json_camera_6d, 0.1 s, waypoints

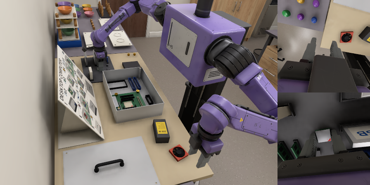R -250 -163 1326, -7 78 62, -35 -61 72, 40. L 192 214 672, -8 78 62, -33 -61 72, 40. Base. Camera 740, 8 -78 -62
{"right": {"position": [-0.250, -0.163, 1.326], "rotation": [-0.934, 0.164, -0.317, -0.349, -0.606, 0.715], "gripper": 0.040}, "left": {"position": [0.192, 0.214, 0.672], "rotation": [-0.941, 0.146, -0.306, -0.329, -0.612, 0.719], "gripper": 0.040}, "base": [0.000, 0.000, 0.000]}

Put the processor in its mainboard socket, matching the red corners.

{"right": {"position": [-0.250, -0.163, 1.326], "rotation": [-0.935, 0.167, -0.314, -0.348, -0.608, 0.713], "gripper": 0.033}, "left": {"position": [0.191, 0.214, 0.672], "rotation": [-0.941, 0.145, -0.304, -0.327, -0.614, 0.718], "gripper": 0.040}, "base": [0.000, 0.000, 0.000]}
